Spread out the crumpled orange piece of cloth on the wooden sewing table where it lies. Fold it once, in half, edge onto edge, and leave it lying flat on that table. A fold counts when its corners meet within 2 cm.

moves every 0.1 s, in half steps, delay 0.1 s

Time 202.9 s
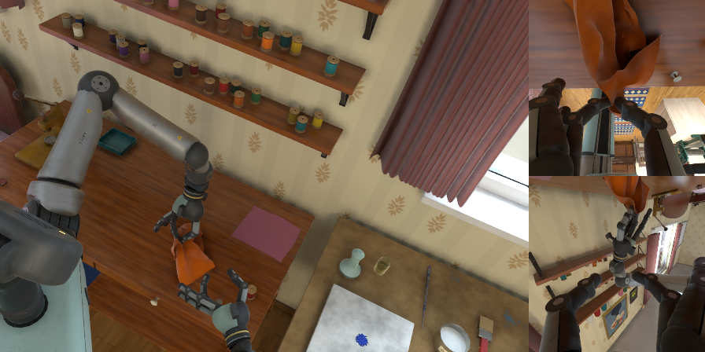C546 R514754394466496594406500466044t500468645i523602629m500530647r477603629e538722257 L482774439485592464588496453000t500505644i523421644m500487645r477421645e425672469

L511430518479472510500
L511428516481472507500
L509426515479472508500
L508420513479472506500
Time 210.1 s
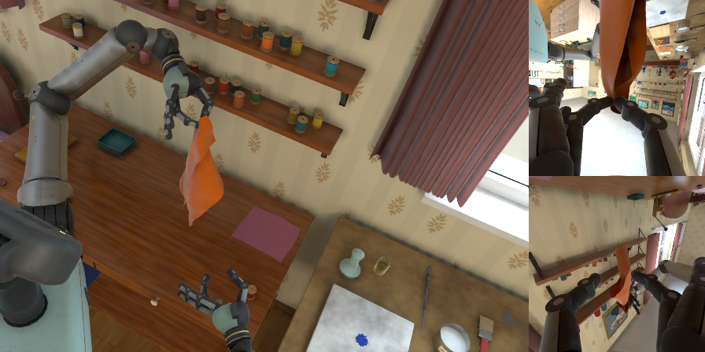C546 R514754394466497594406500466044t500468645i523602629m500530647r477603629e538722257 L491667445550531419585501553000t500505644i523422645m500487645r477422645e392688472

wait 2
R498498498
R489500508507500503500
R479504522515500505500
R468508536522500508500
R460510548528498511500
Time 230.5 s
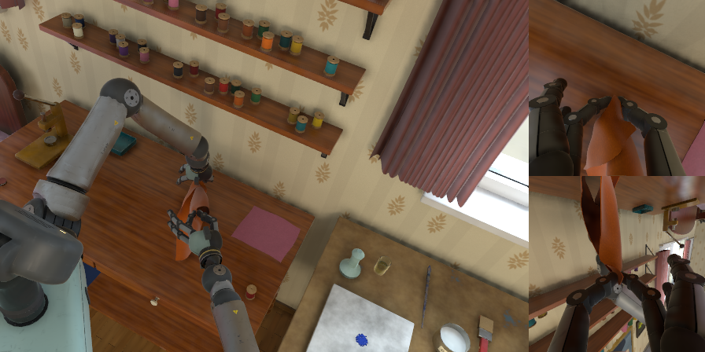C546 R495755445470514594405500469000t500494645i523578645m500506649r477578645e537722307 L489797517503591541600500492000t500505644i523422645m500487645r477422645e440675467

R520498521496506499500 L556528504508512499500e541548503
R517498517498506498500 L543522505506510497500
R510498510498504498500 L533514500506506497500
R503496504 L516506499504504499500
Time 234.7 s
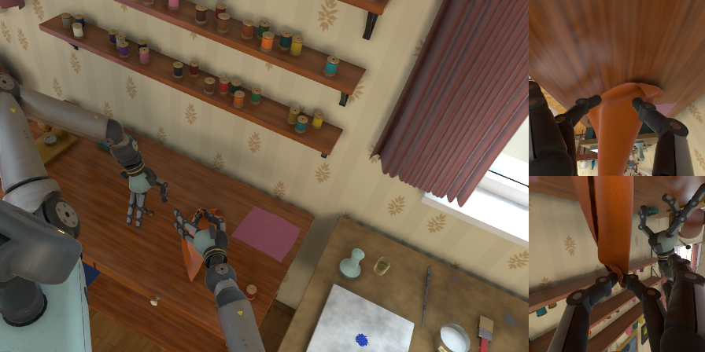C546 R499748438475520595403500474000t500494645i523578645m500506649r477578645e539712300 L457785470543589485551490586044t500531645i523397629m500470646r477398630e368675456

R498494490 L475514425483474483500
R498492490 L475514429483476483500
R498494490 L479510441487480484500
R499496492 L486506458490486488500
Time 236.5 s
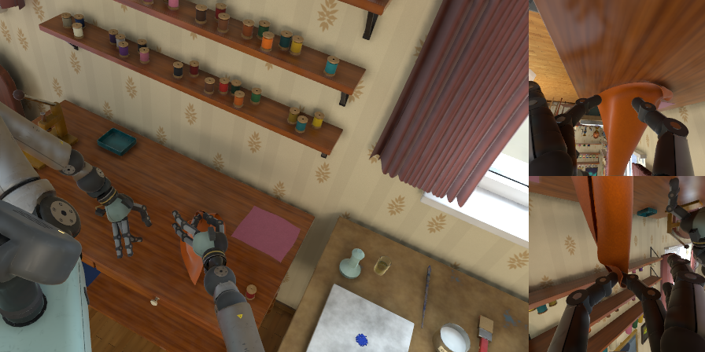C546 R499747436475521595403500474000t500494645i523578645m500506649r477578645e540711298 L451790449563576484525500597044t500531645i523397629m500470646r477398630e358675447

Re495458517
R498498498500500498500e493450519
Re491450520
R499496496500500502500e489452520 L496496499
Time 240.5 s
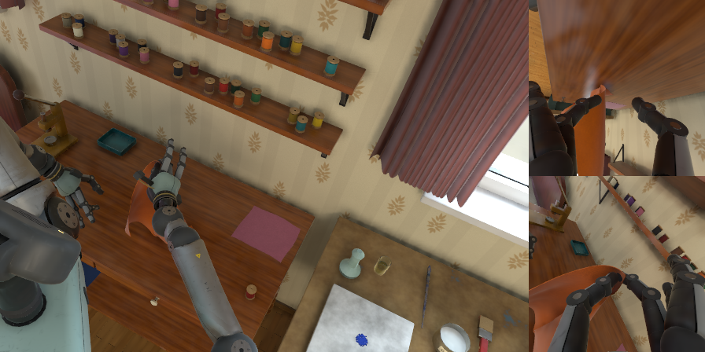C546 R463729466474517595563428530000t500494645i523578645m500506649r477578645e523724332 L410785471567575505493500600044t500531645i523397629m500470646r477398630e362657437

R505500528492508534500 L496498499e498502502
R505500528492510534500 Le500502502
R505498530492510534500 L498496498
R507498529492510534500
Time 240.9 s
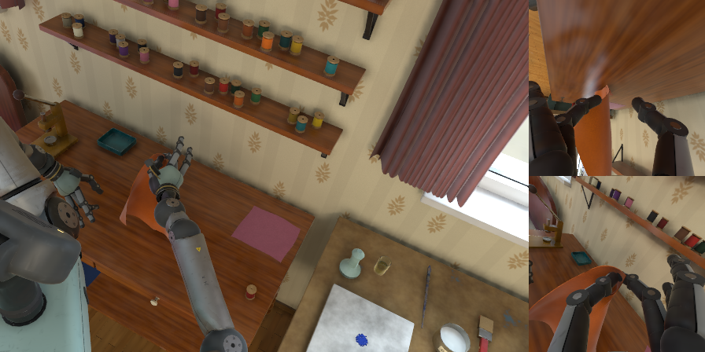C546 R464730473477517596581450529000t500494645i523578645m500506649r477578645e518729337 L410784472566575505492500600044t500531645i523397629m500470646r477398630e362657437

R507498529492510534500 L496498499
R507500527491510532500
R504500522494506525500 L498498498
R500498514497504517500
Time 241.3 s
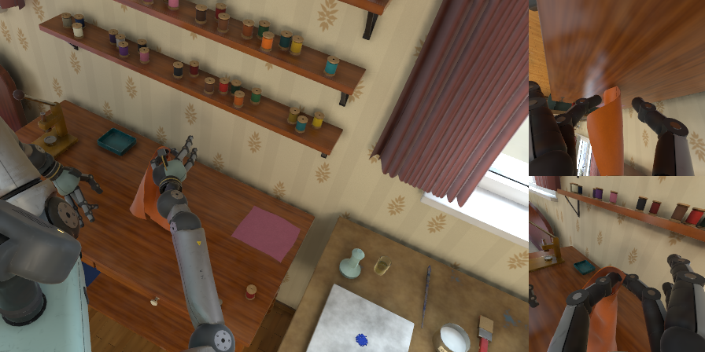C546 R466730480479518596593473525000t500494645i523578645m500506649r477578645e512734341 L410784472566575506492500600044t500531645i523397629m500470646r477398630e362657437

R501498504497504509500
hold
hold
hold
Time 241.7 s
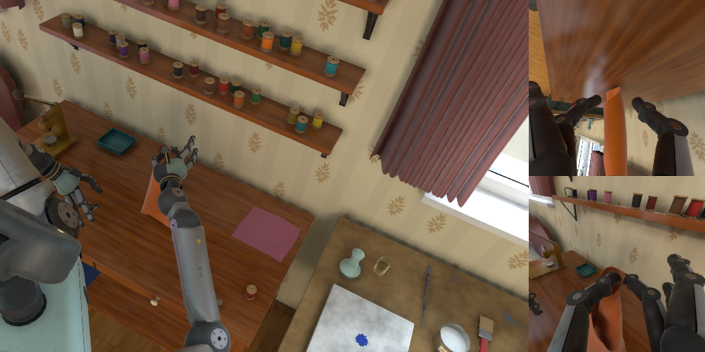C546 R466730482480518596595479524000t500494645i523578645m500506649r477578645e510736343 L410784472566575505492500600044t500531645i523397629m500470646r477398630e362657437

hold
hold
hold
hold
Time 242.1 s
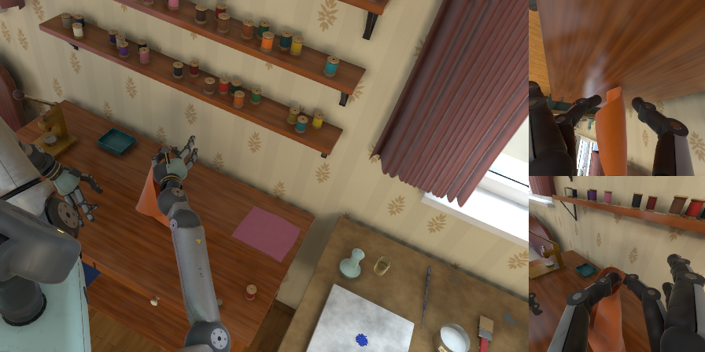C546 R466730482480518596595479524000t500494645i523578645m500506649r477578645e510736343 L410784472566575505492500600044t500531645i523397629m500470646r477398630e362657437

hold
hold
hold
hold
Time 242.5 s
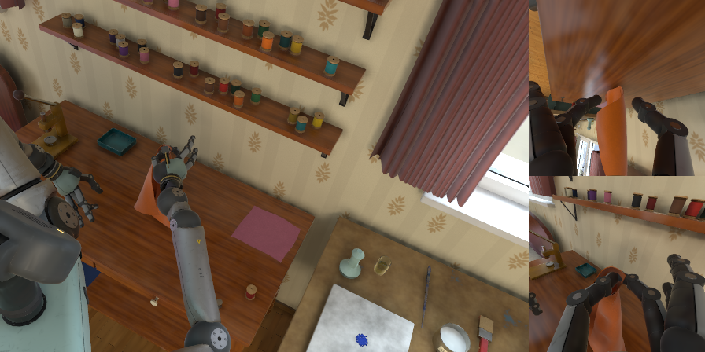C546 R466730482480518596595479524000t500494645i523578645m500506649r477578645e510736343 L410784472566575505492500600044t500531645i523397629m500470646r477398630e362657437

hold
hold
hold
hold
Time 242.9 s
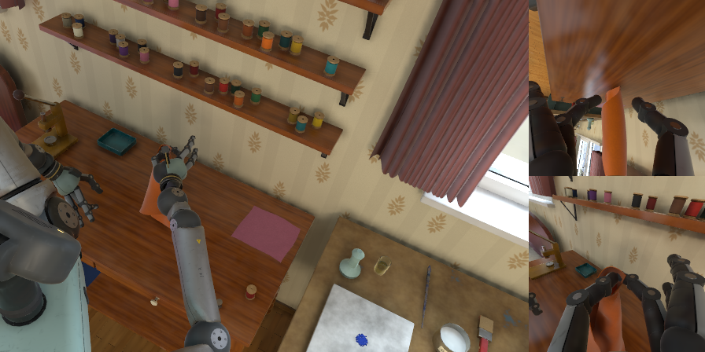C546 R466730482480518596595479524000t500494645i523578645m500506649r477578645e510736343 L410784472566575505492500600044t500531645i523397629m500470646r477398630e362657437

hold
hold
hold
hold
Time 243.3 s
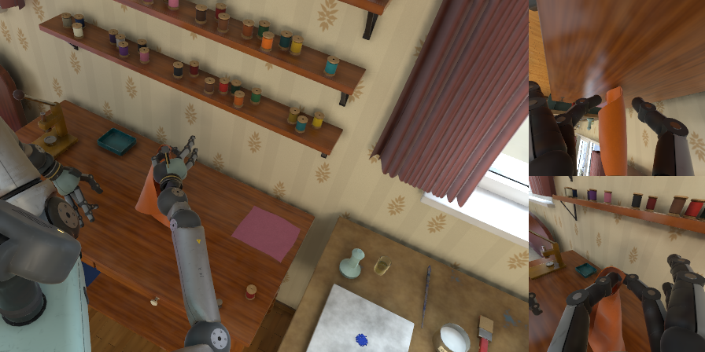C546 R466730482480518596595479524000t500494645i523578645m500506649r477578645e510736343 L410784472566575505492500600044t500531645i523397629m500470646r477398630e362657437

hold
hold
hold
hold
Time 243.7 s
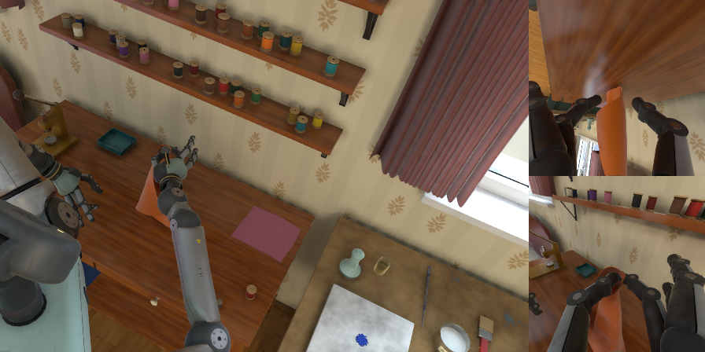C546 R466730482480518596595479524000t500494645i523578645m500506649r477578645e510736343 L410784472566575505492500600044t500531645i523397629m500470646r477398630e362657437

hold
hold
hold
hold
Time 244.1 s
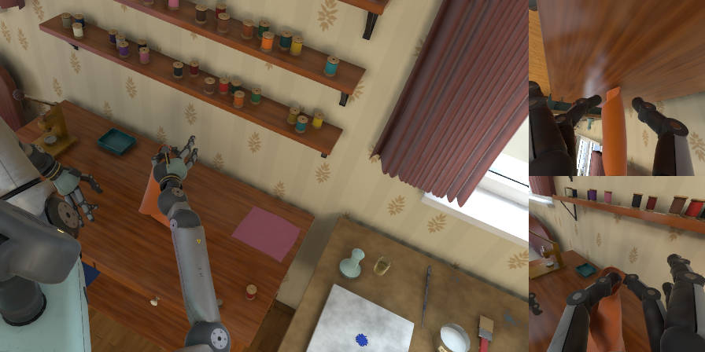C546 R466730482480518596595479524000t500494645i523578645m500506649r477578645e510736343 L410784472566575505492500600044t500531645i523397629m500470646r477398630e362657437

hold
hold
hold
hold
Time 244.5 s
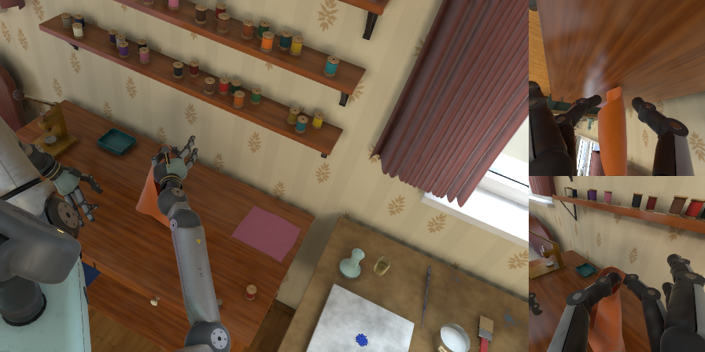C546 R466730482480518596595479524000t500494645i523578645m500506649r477578645e510736343 L410784472566575505492500600044t500531645i523397629m500470646r477398630e362657437

hold
hold
hold
hold
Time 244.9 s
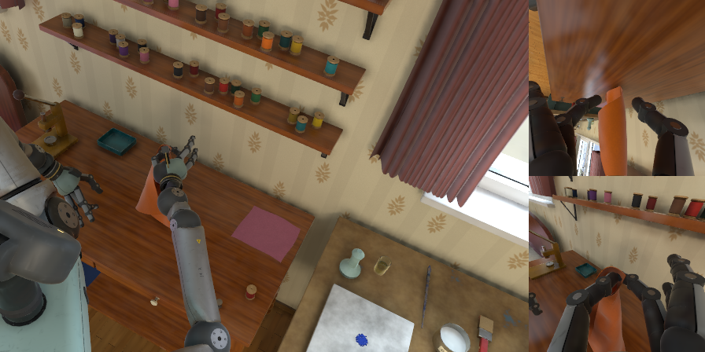C546 R466730482480518596595479524000t500494645i523578645m500506649r477578645e510736343 L410784472566575505492500600044t500531645i523397629m500470646r477398630e362657437

hold
hold
hold
hold
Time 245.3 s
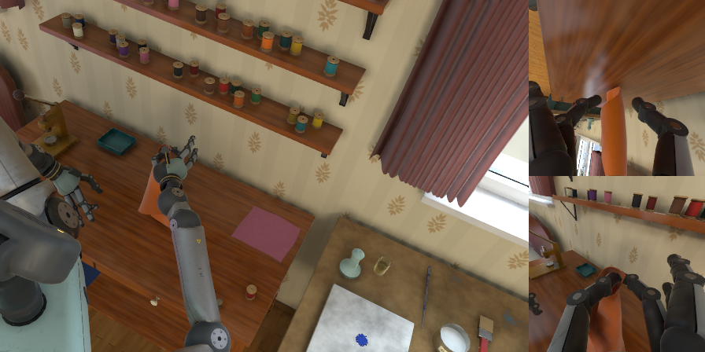C546 R466730482480518596595479524000t500494645i523578645m500506649r477578645e510736343 L410784472566575505492500600044t500531645i523397629m500470646r477398630e362657437

hold
hold
hold
hold
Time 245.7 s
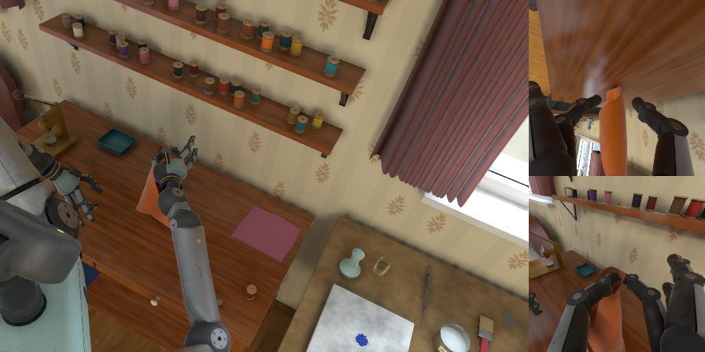C546 R466730482480518596595479524000t500494645i523578645m500506649r477578645e510736343 L410784472566575505492500600044t500531645i523397629m500470646r477398630e362657437

hold
hold
R500488488501496494500
R502476475502492486500e521476490
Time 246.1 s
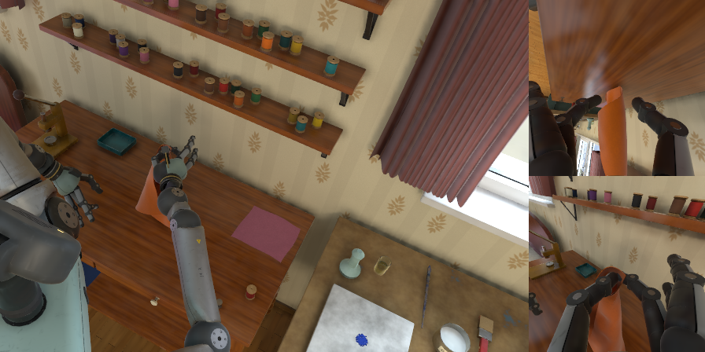C546 R466730481479518596595478524000t500494645i523578645m500506649r477578645e510736343 L410784472566575505492500600044t500531645i523397629m500470646r477398630e362657437

R504466463502490477500e532462484
R502458453503488471500e537454479
R502456451503486469500
R502456455502486467500
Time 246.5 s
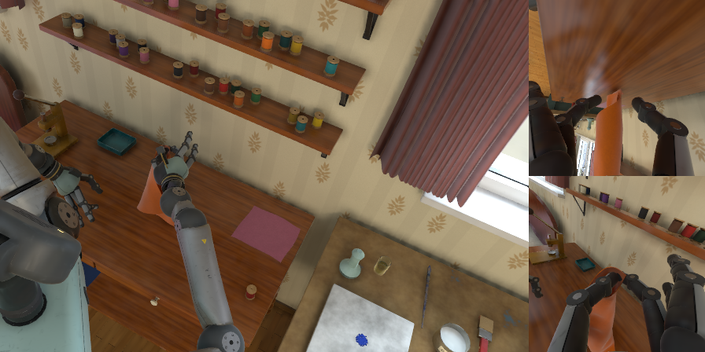C546 R467722473475520595587461531000t500494645i523578645m500506649r477578645e516729339 L410784472566575505492500600044t500531645i523397629m500470646r477398630e362657437

R503460459502484467500
R502466463505484469500
R500470467505484469500
R501474473505484469500
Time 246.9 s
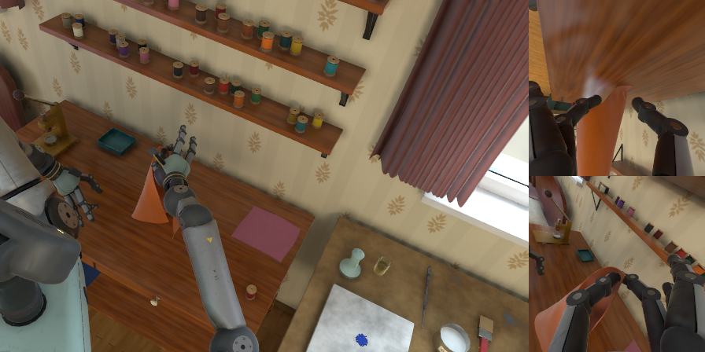C546 R468715465470525592570441539000t500494645i523578645m500506649r477578645e523719334 L409784472566575505492500600044t500531645i523397629m500470646r477398630e362657437

R502476475507482468500e514452485
R502480477507482468500
R500482480505484469500
R500482480505484469500
